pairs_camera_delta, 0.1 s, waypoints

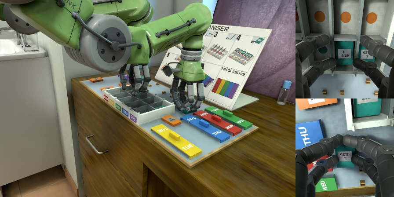R 118 24 667, -4 92 39, -51 -35 78, 0, tips 19 -8 143, 18 5 142, -18 17 146, -18 -17 146. L -50 -36 728, -8 93 36, -60 -33 73, 42, tips 18 29 147, 18 -29 147, -18 -21 143, -18 21 143. Base. Camera 309, 4 -92 -39

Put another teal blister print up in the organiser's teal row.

R: position x=+0 y=+0 z=+0 rotation rx=-0.1 ry=-0.5 rz=-0.1 grip=+7 thumb thumb_x=+0 thumb_y=-5 thumb_z=+2 index index_x=+0 index_y=+7 index_z=+3 middle middle_x=+0 middle_y=-5 middle_z=-2 ring ring_x=+0 ring_y=+5 ring_z=-2 | L: position x=+1 y=+0 z=+0 grip=+1 thumb thumb_x=+0 thumb_y=+0 thumb_z=+0 index index_x=+0 index_y=+0 index_z=+0 middle middle_x=+0 middle_y=-8 middle_z=+3 ring ring_x=+0 ring_y=+8 ring_z=+3 | base forward=+0 left=+0 turn_left=+0.0
